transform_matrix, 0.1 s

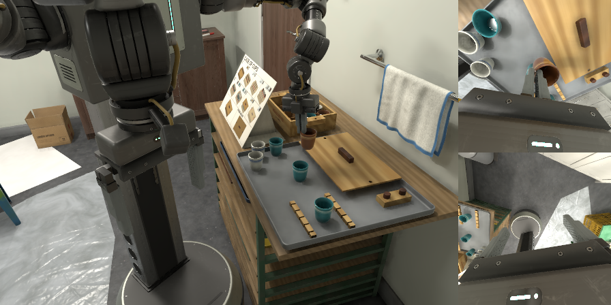R 543 -275 431, 0 0 -100, 0 -100 0, 110. L 315 416 169, 10 2 -99, 97 23 10, 4. Base. Camera 863 -448 718, -62 58 -53, 71 70 -7
right matrix: 1.000 0.000 -0.001 0.543 0.000 -1.000 0.000 -0.275 -0.001 0.000 -1.000 0.431; gripper: 0.110
left matrix: -0.235 0.967 0.099 0.315 0.972 0.234 0.020 0.416 -0.004 0.101 -0.995 0.169; gripper: 0.004
base: 0.000 0.000 0.000

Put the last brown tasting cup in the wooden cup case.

right matrix: 1.000 0.000 -0.001 0.544 0.000 -1.000 0.000 -0.276 -0.001 0.000 -1.000 0.430
left matrix: -0.235 0.967 0.101 0.306 0.972 0.234 0.023 0.463 -0.002 0.104 -0.995 0.168; gripper: 0.000
